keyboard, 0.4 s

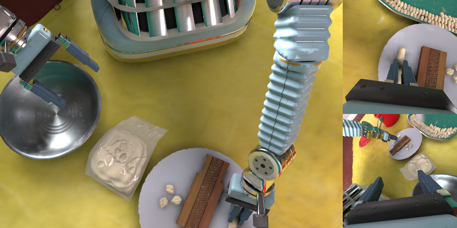R -197 588 245, 65 67 -36, -70 34 -63, 94. L 155 792 -19, -18 84 -52, -95 0 32, 14. Camera 853, 0 96 29, 100 0 0

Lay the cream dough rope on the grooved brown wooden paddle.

L> r5 w1 x1
